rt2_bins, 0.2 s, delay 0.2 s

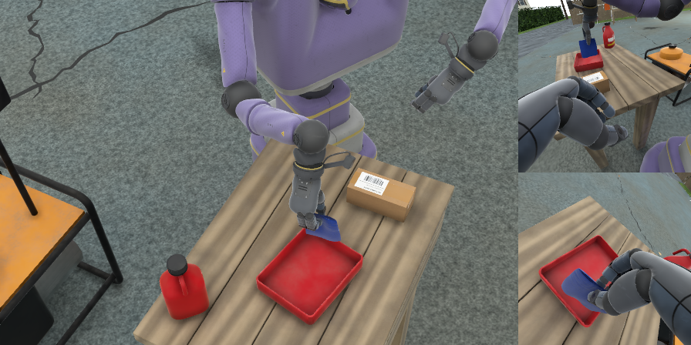R 560 -374 937, -6 26 -96, 51 -83 -25, 2, tips 25 30 106, 26 47 105, 7 47 105. L 410 45 939, -45 -23 -86, -48 88 1, 20, tips 27 -16 106, 26 -52 107, 7 -52 107. Camera 1289 -881 2112, -58 30 -75, 52 85 -6

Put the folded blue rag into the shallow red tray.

0 130 126 127 128 129 122 255 128 128 128 128 128 128 128 128 128 128 128 128 128 128 128 193 128 128 128 128 128 128 128 128 128
